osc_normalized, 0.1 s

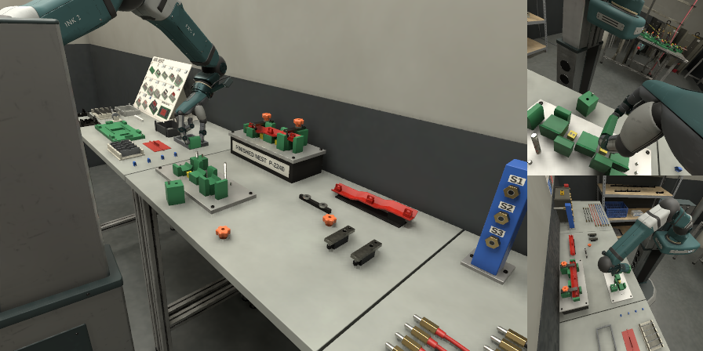R 235 -431 126, -33 0 -94, -4 100 1, 17, tips 15 25 124, 15 68 125, 6 45 63. Base. Camera -656 -81 445, 75 -51 -42, -55 -84 3

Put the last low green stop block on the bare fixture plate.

[0.000, 0.000, 0.000, 0.000, 0.000, 0.000, 0.96, 0.000, 0.000, 0.000, 0.000, 0.000, 0.000, 0.000, 0.000, 0.000, 0.148, 0.000, 0.007]
